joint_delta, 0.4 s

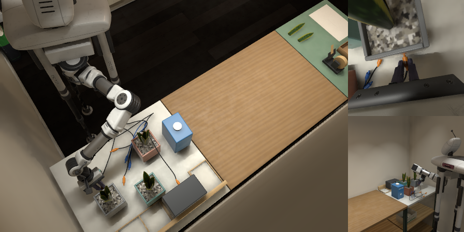R joints -38 109 109 110 103 76 -93, 772 -44 51, 33 28 -90, 35 -92 -16, 12. Torso joints 662. Base. Camera 1112 162 1465, -39 16 -91, 31 95 4

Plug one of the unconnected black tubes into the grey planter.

R504490508438498484574488
